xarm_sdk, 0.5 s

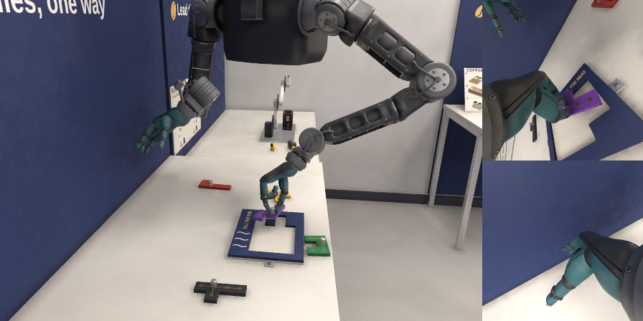R 438 -120 237, 74 8 -67, -11 -97 -24, 96, tips 15 -12 123, 21 106 124, 4 106 125, -13 107 122. L 272 204 69, 33 19 -92, -50 86 0, 2, tips 15 -34 124, 16 -59 125, 6 -44 68, -10 -40 60. Base. Camera 1133 775 589, -73 -59 -34, -62 78 -1
right.set_servo_cartesian([437.8, -120.0, 237.3, -160.6, -44.7, -20.3])
right.set_gripper_position(850)
right.move_thumb(15.0, -12.0, 123.1)
right.move_index(21.1, 105.7, 124.2)
right.move_middle(4.0, 106.3, 125.3)
right.move_ring(-12.5, 106.7, 121.6)
left.set_servo_cartesian([272.1, 204.5, 68.8, 179.9, 22.5, -149.8])
left.set_gripper_position(17)
left.move_thumb(15.1, -34.4, 124.4)
left.move_index(15.7, -58.8, 125.4)
left.move_middle(6.4, -43.7, 68.2)
left.move_ring(-10.1, -40.2, 59.7)
base.move(0.0, 0.0, 0.0)

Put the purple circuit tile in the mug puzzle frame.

right.set_servo_cartesian([437.4, -120.0, 237.6, -160.7, -44.7, -20.3])
left.set_servo_cartesian([271.7, 207.8, 71.2, 179.8, 22.2, -147.8])
left.set_gripper_position(0)
left.move_thumb(15.9, -41.2, 122.6)
left.move_index(16.5, -52.3, 123.7)
left.move_middle(6.4, -44.3, 64.9)
left.move_ring(-10.1, -41.9, 57.5)
base.move(-0.1, -0.1, 0.0)
